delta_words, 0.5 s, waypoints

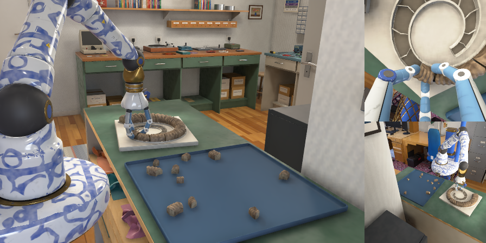R -157 405 1079, 0 100 0, 62 0 -79, 28, tips 0 -20 146, 19 10 147, -21 12 147. Base. Camera 441, 1 32 95, 100 -2 0

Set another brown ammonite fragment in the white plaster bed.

R right 0 tipaway 0 open 8t500495500i504503500m496502500 B500500500
